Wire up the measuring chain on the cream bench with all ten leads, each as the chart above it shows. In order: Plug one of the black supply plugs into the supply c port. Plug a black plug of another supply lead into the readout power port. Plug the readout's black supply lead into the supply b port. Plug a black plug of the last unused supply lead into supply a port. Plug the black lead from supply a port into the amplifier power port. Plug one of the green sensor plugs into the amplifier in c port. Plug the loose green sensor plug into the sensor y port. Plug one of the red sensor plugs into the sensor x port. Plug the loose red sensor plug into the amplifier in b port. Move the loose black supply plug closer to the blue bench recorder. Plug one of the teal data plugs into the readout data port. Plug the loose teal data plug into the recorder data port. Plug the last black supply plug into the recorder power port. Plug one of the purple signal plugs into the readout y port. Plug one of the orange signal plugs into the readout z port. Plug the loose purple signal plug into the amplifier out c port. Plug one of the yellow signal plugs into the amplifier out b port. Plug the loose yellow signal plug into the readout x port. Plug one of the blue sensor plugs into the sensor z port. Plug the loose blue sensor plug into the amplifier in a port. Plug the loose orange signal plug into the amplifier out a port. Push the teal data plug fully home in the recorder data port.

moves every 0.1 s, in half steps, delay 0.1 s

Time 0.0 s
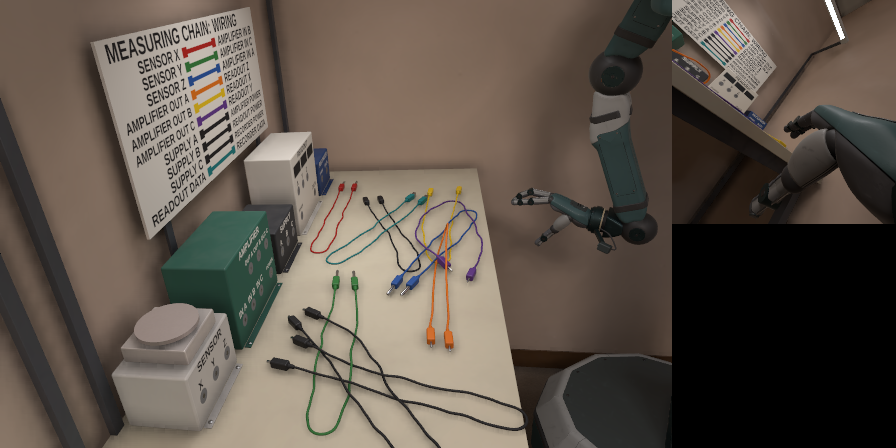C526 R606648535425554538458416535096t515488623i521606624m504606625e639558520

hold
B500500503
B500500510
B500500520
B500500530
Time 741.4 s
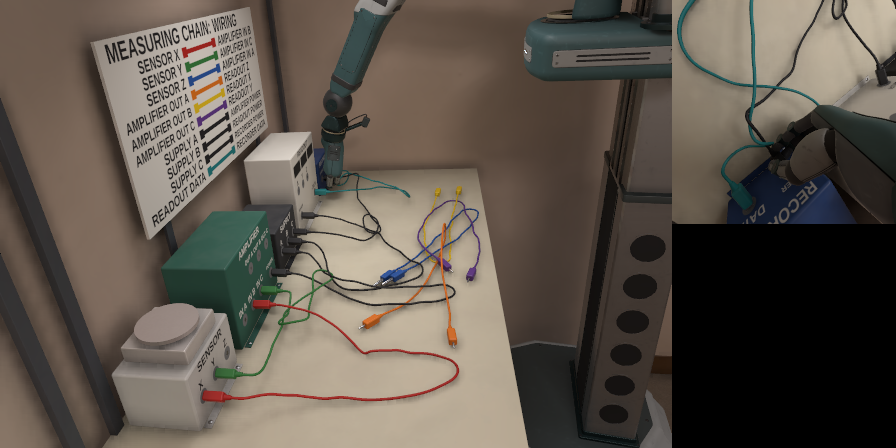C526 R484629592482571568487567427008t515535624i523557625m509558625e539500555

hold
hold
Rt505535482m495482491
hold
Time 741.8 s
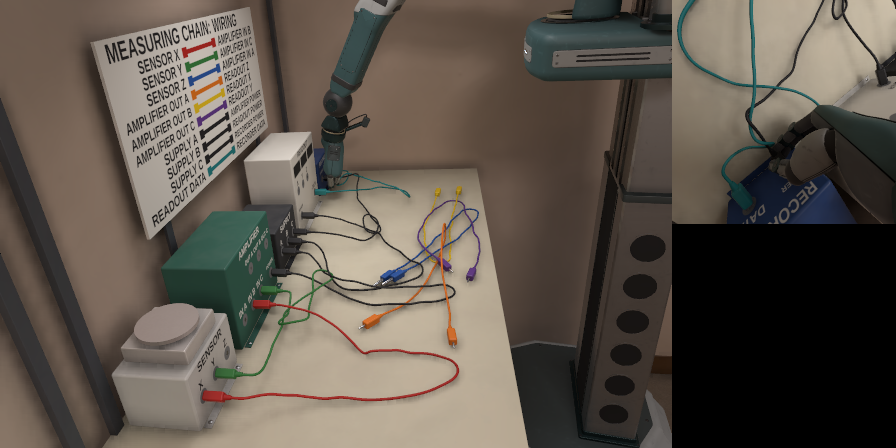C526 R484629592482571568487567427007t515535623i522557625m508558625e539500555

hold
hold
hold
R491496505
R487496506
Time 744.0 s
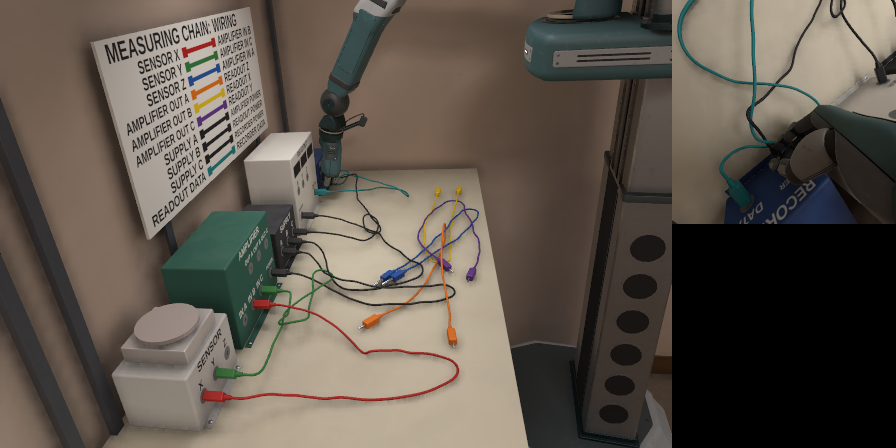C526 R483629592482571568488567427007t515536623i522559625m504559625e539501555

hold
hold
R496498501501500502500t504531486i498482493m501482491
R500498500500500500500t502516494i500492497m502491495
Rt501499500i501503500m504502499
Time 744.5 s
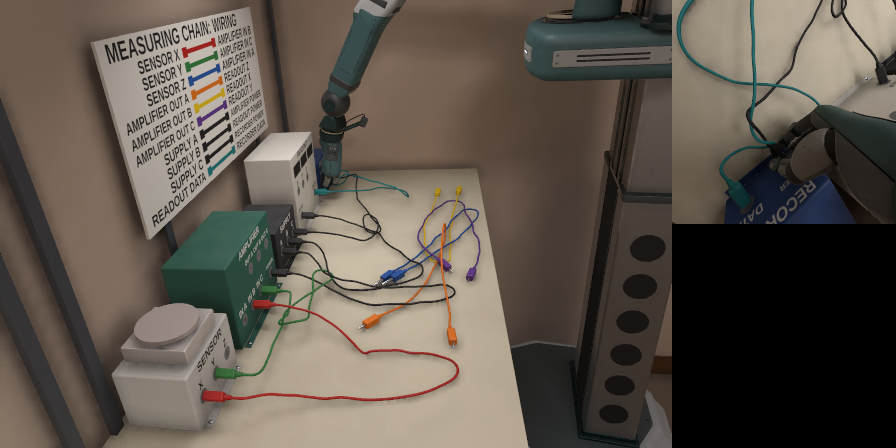C526 R483630592482571568489567427008t515536623i522559625m501558625e539501555

Rt500492501i502507500m505507500
Rt499491501i501507500m502507500
Ri501505500m502506500
Rt500497500i501501500m501502500
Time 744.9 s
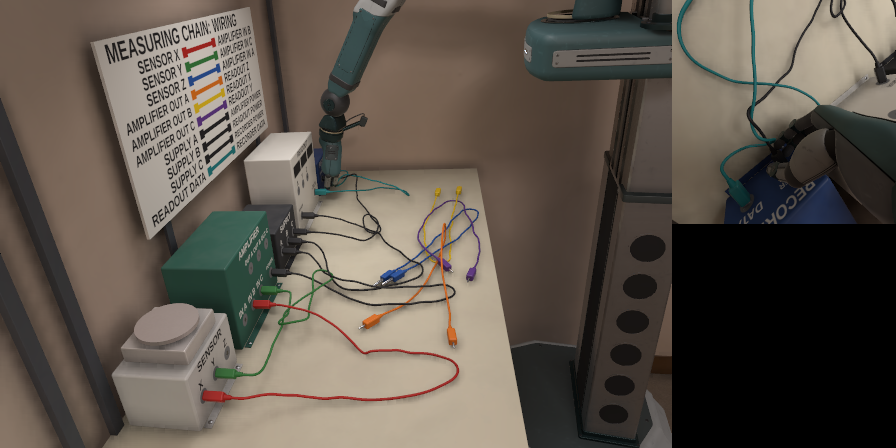C526 R483629592482571568488567427024t515528624i524566625m506566625e539501555

Rt501500500
R501498497t500501500i500499500m500499500
R510490491500498500500
R519480481t500498500i500502500m500502500
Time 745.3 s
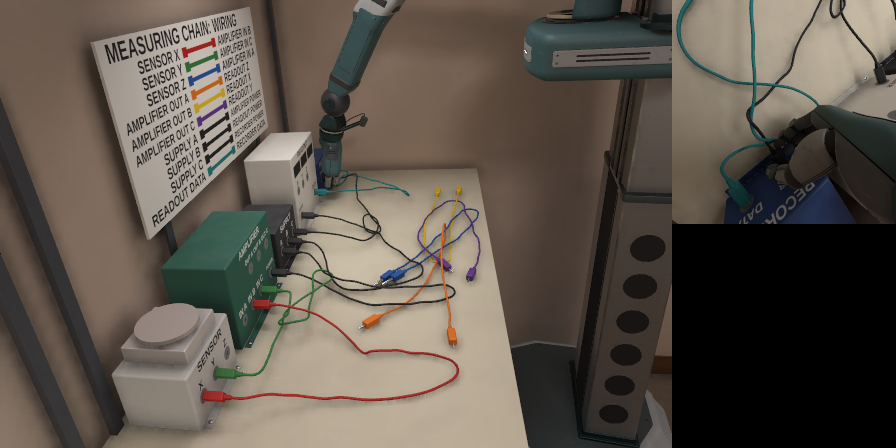C526 R484628591482571568489567427023t515528624i524566625m507566625e539499554

R536464474i500503500
R549456470498504501500
R550456474497514505500i500501500
R544466480496526508500
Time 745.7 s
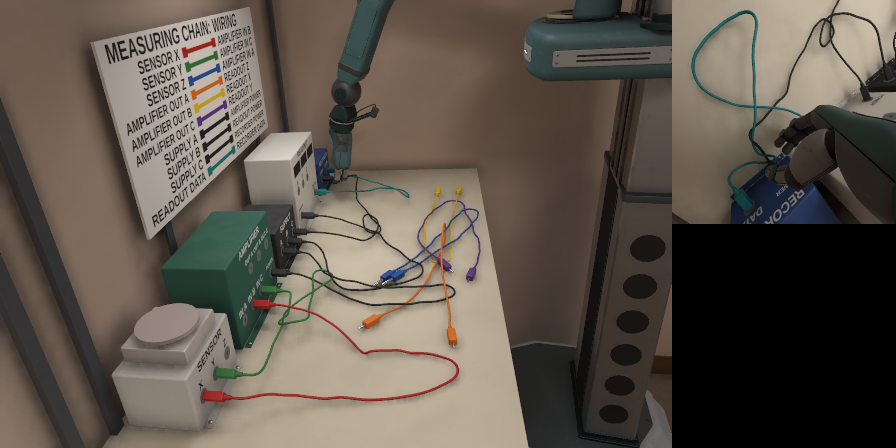C526 R493620585483571568484567427028t515526624i524569625m507568625e541485553

R527482487493540511500
R513494494492550513500
R504500499490554514500
R502504499488556516500
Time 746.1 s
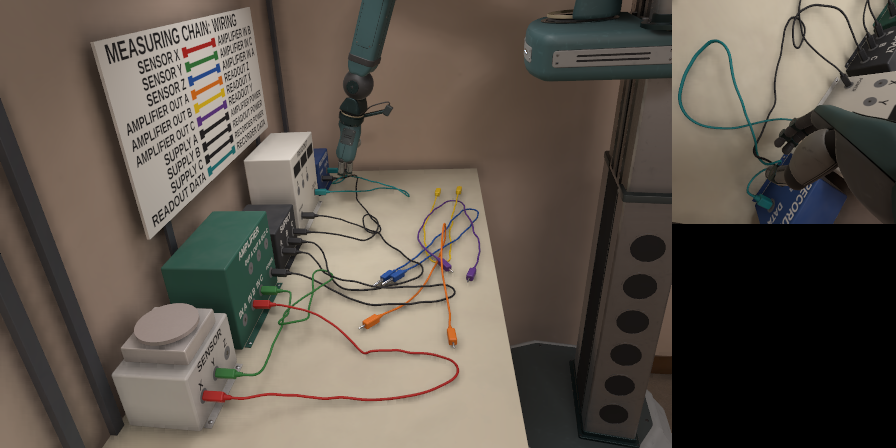C526 R498618583500575566453559434028t515526624i524569625m507568625e542481553

R502504499487556519500
R502504499487556519500
R502504499485554517500
R503504501485554519500
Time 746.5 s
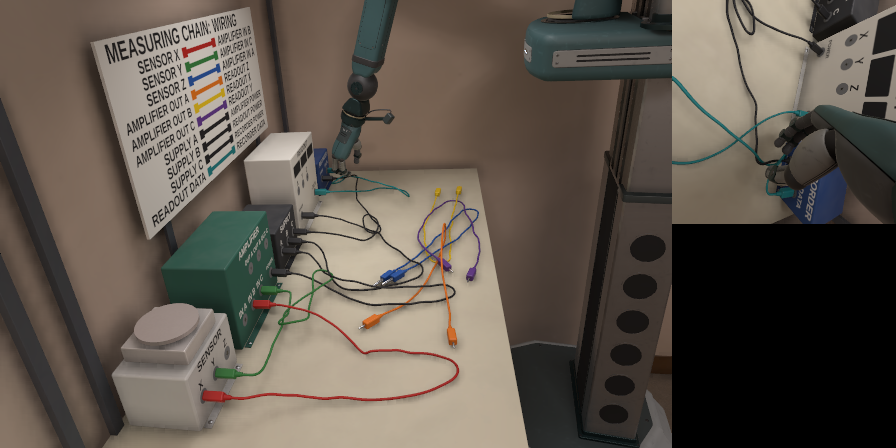C526 R499619583516582555422544456028t515526624i524569625m507568625e542481554

R503502501485554519500
R504502501483554520500
R504504501483554520500
R504504501482554522500
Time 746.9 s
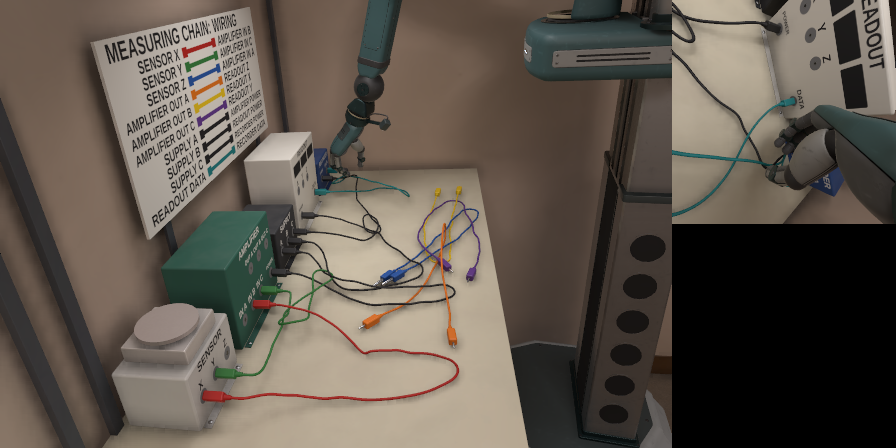C526 R500620582522591536405528488028t515526624i524569625m507568625e543481556

R505504503482552522500
R507504502482552522500
R507504502480552523500
R507504502480552523500
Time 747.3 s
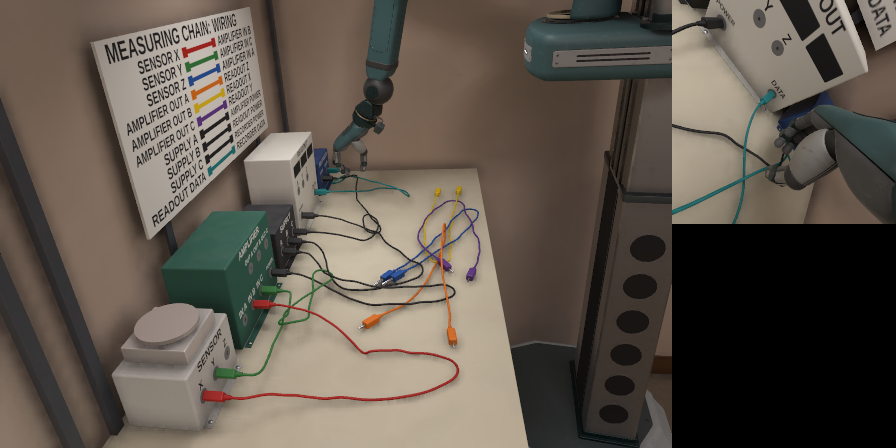C526 R501621582515598514404512525028t515526624i524569625m507568625e544482558

R509504501480550523500
R509504501478550524500
R511506501479548526500
R509506501481544525500
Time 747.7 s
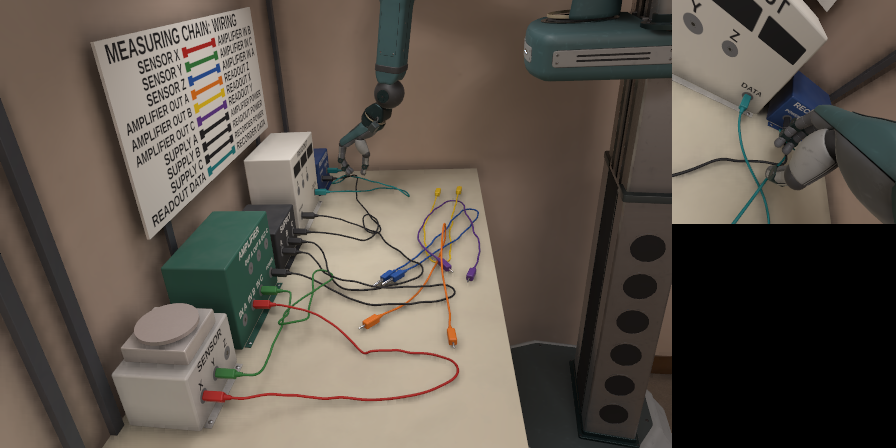C526 R502622581498600495418502558028t515526624i524569625m507568625e545483560

R509504501483536520500
R507502502486528515500
R504502501492516509500
hold
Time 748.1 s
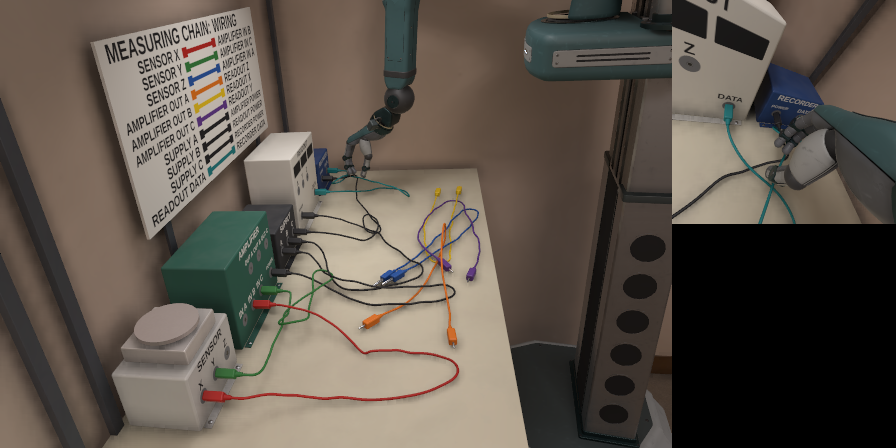C526 R503623581485598486432500574028t515526624i524569625m507568625e546485562

hold
hold
B496500500
B486500500
B471500500
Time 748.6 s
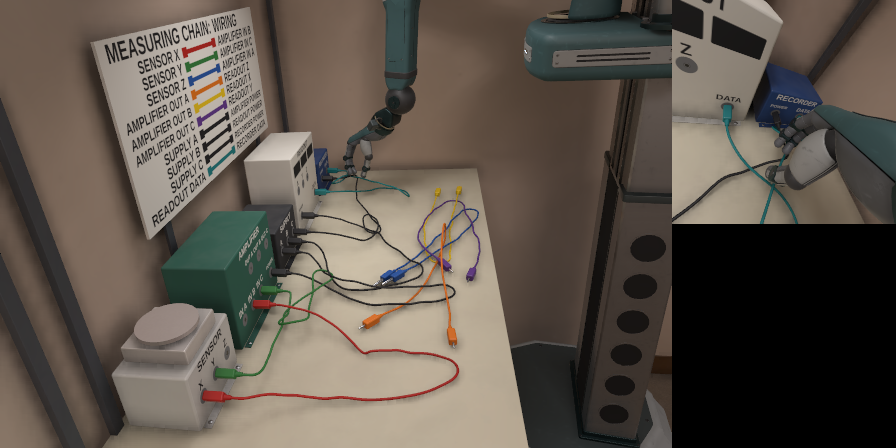C526 R504623581485598486432500574028t515526624i524569625m507568625e548485561

B458500500
B448500500
B444500500
B444500500
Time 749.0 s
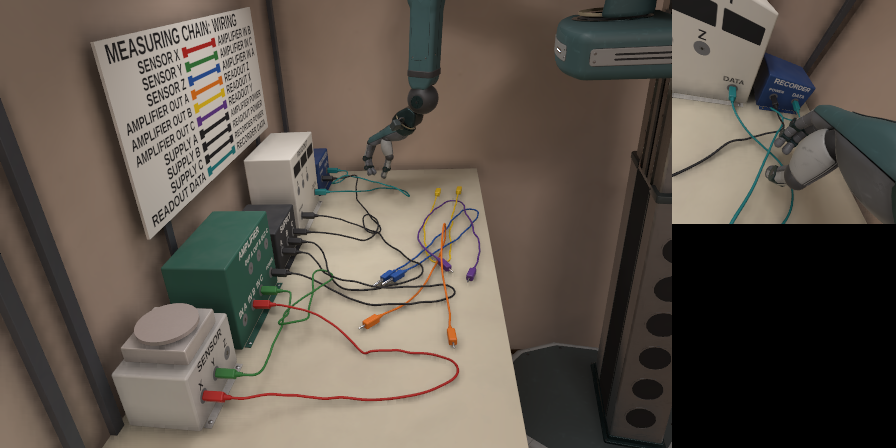C526 R523623575485598486432500574028t515526624i524569625m507568625e568485555

B449500500
B457500500
B470500501
B485500501
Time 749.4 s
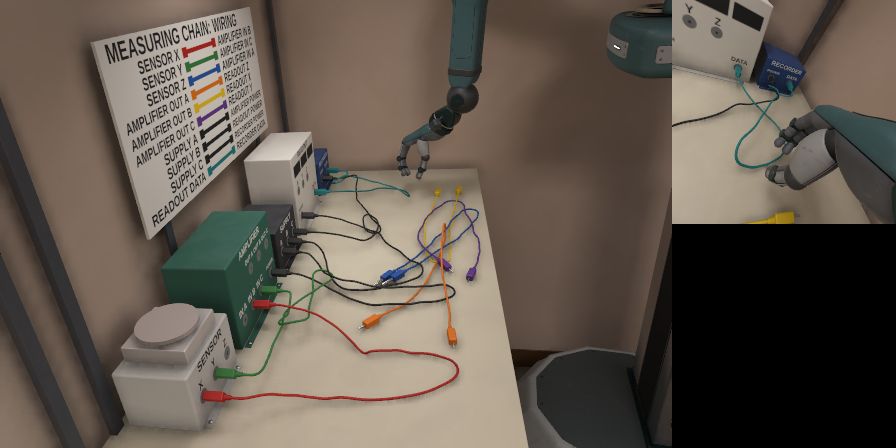C526 R543622569484598486432499574028t515526624i524569625m507568625e586485549

hold
hold
hold
hold
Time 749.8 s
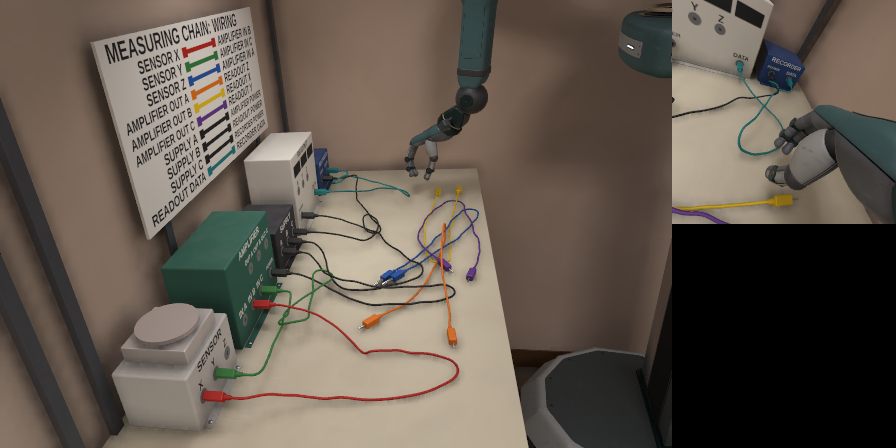C526 R544623568485598486432500574028t515526624i524569625m507568625e587485549

hold
hold
R502496474500496500500
R507490443500490500500
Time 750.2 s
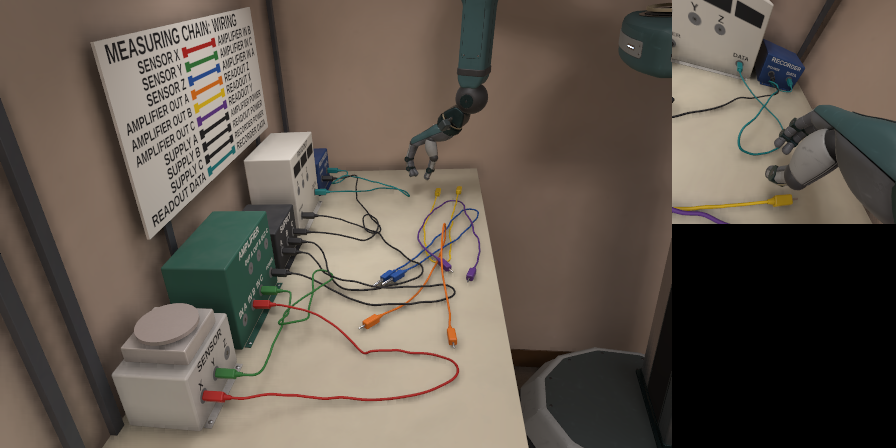C526 R544623567485598486432500573028t515526624i524569625m507568625e586485548

R509486415500484500500
R510484396500480500500
R510484384500476500500
R512488377500474500500
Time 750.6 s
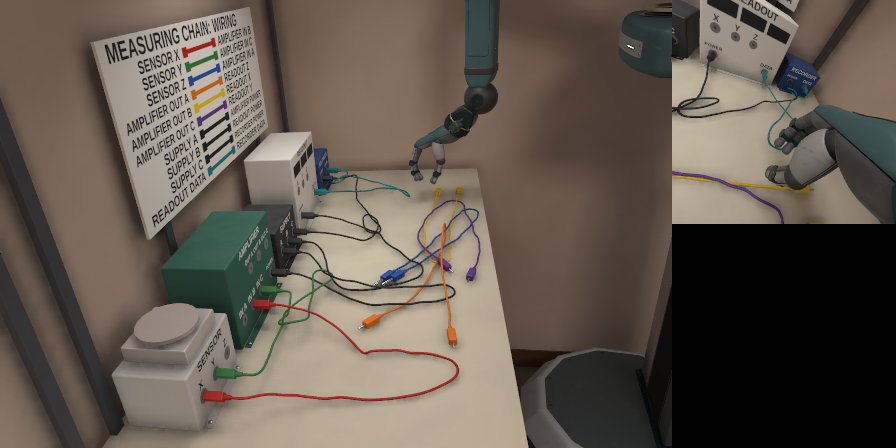C526 R547620548487598485423499564028t515526624i524569625m507568625e582480537

R511492373497472499500
R510496371497470499500
R512500371498470501500
R512502371498468501500
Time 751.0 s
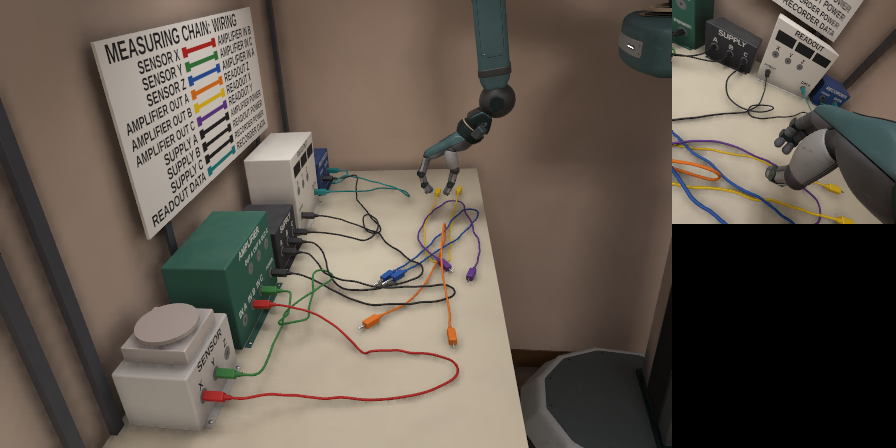C526 R550618521491598482411500546028t515526624i524569625m507568625e577479519

R511506373500468500500
R511512375497468499500
R512518379497468499500
R512522385498470501500
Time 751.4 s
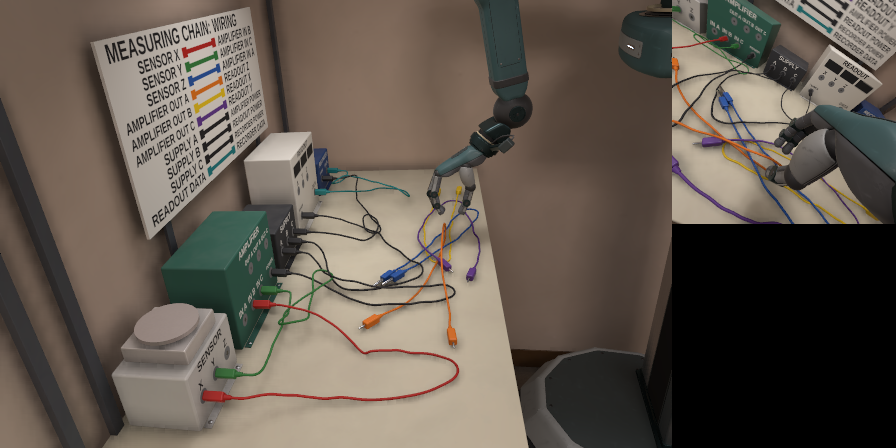C526 R552620495495598480403500523028t515526624i524569625m507568625e575482500

R509528401498474501500
R507532422498480501500
R505534450498488501500
R502530474498494501500
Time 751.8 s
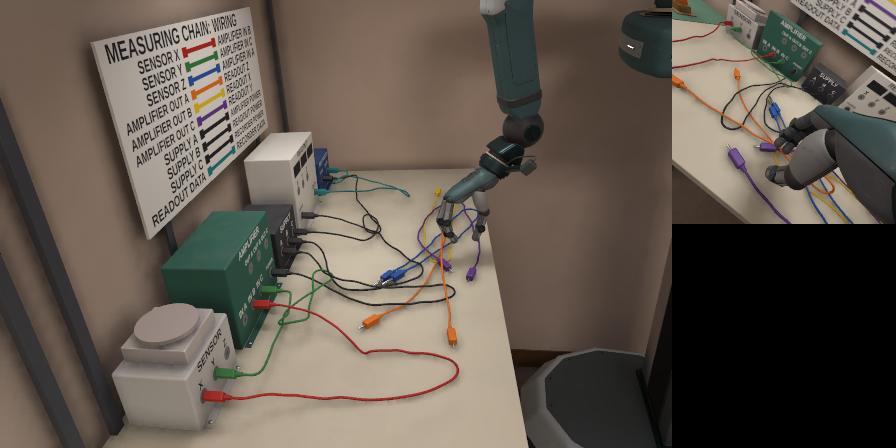C526 R554626476499598480400500506028t515526624i524569625m507568625e575489487

R501518489
R501506496
hold
hold
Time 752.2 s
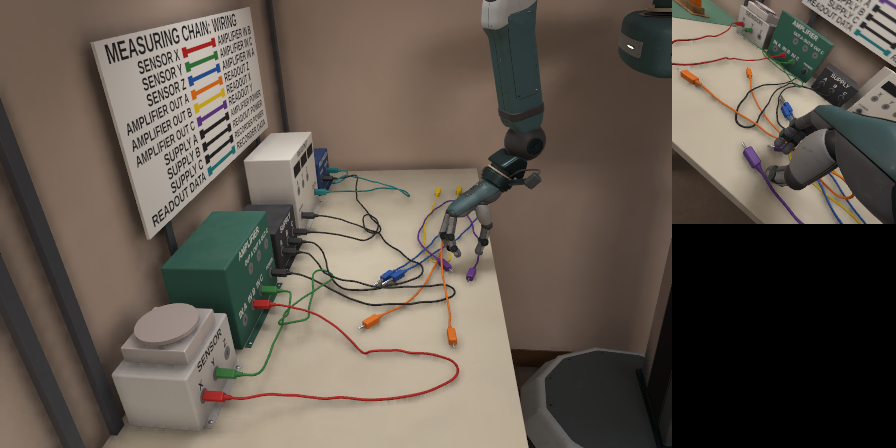C526 R555629474499598479400500505028t515526624i524569625m507568625e575491486

R499506484500496500500t500499500i500501500m500501500
R499514469500492500500
R498520467502490499500
R499526471502492499500
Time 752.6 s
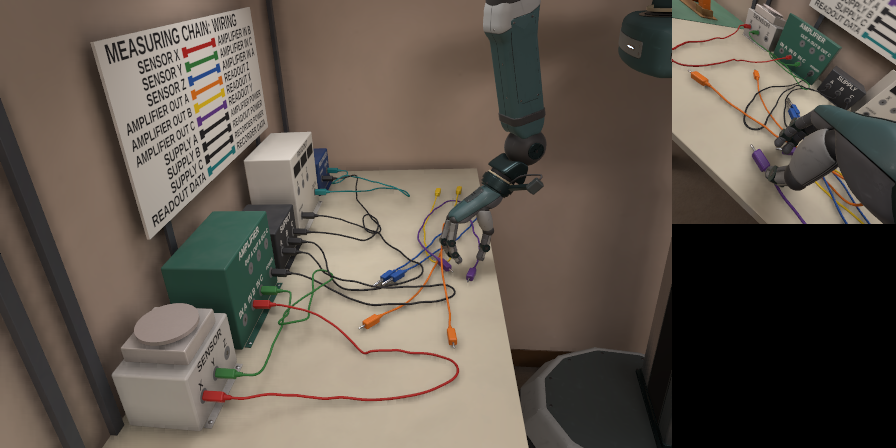C526 R554632469500598480400500499029t515525624i524569625m507569625e576494482

R500528481500496500500
R500526492
R501516497
hold
